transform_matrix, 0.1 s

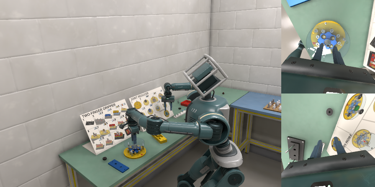R 252 -519 113, -1 0 -100, 98 -18 -1, 39. L 510 -15 94, 0 0 -100, 39 -92 0, 31. Base. Camera 324 1295 861, 9 -95 -31, -100 -7 -6
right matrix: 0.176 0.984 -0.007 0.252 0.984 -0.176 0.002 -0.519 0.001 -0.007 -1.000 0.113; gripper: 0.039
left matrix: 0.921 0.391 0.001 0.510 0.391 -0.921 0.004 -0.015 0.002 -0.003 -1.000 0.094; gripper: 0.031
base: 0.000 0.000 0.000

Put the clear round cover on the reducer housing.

right matrix: 0.072 0.997 -0.007 0.225 0.997 -0.072 0.002 -0.573 0.001 -0.007 -1.000 0.113
left matrix: 0.921 0.391 0.002 0.510 0.391 -0.921 0.004 -0.015 0.003 -0.003 -1.000 0.094; gripper: 0.020
